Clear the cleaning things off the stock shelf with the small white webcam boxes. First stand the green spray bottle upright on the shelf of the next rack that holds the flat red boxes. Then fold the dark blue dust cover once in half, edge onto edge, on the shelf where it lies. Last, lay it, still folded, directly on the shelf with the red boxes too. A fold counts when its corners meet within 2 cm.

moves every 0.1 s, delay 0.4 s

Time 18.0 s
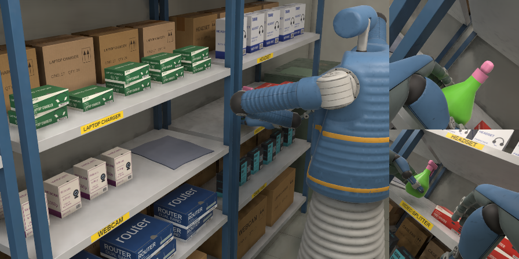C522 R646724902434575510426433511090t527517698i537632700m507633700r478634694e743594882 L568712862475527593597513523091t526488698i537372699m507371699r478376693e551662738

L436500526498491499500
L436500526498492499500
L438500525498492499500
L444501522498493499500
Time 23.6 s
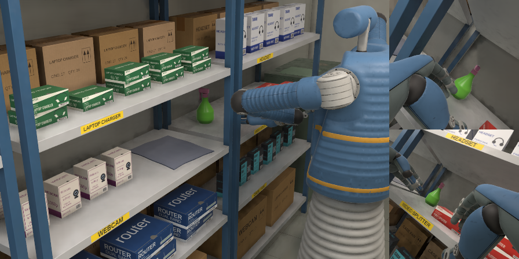C522 R646723902434574510426433511068t527528698i537621700m507622700r478624694e743594882 L573713857475533591597513522077t526478698i537377700m507374700r478376694e550661737

L488503430500504491500m500499500
L477502432500501491500t500502500m500499500e466494442
L468502435500499491500e467492437
L465502436500497491500e469491434
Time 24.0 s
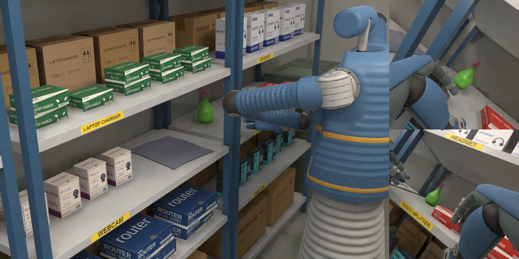C522 R646723902434574510426433511070t527527698i537623700m507623700r478624694e743595882 L584713834493535594600505505066t527470698i537379700m507378699r478376694e537659723

L462501437499497491500e473486431
L464501441499496492500e475484432
Re494502503 L473500457499497494500e484488450
Re488500504
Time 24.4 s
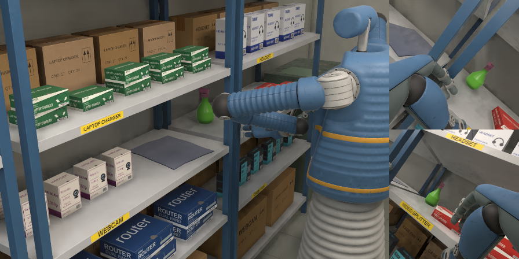C522 R646723902434574510426433511070t527527698i537623700m507623700r478624694e743595882 L579714815498536593600496503070t526473698i537377700m507377700r478376694e528657708

Re480499506 L495499491
Re475499507
Re473499507
Re473498506
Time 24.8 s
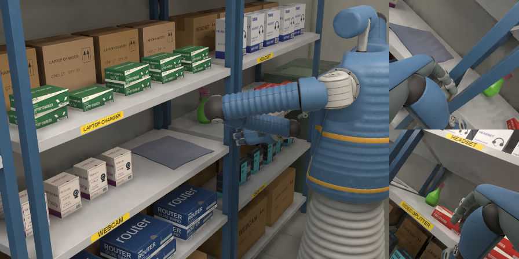C522 R646723901434574510426433511070t527527698i537623700m507623700r478624694e743595882 L567715796499537593599487506070t526473698i537377700m507377700r478376694e519653686

Re472499506
Re473498505 L499499497
R496499493e478503505 L488498484500499497500
R491501487500500500500 L473498467499497494500
